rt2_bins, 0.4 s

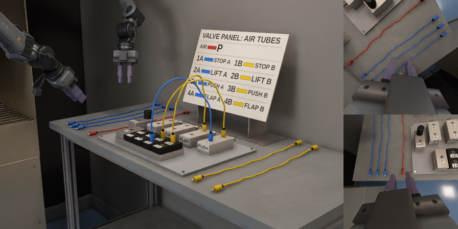R 128 -86 152, 38 53 -76, 82 -57 1, 28. L 229 209 162, -1 -25 -97, -100 3 0, 28. Base. Camera 638 -1510 472, -12 96 -25, 99 12 -1

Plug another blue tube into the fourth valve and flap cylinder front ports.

0 122 154 115 96 151 118 178 158 149 107 162 127 80 178 128 128 128
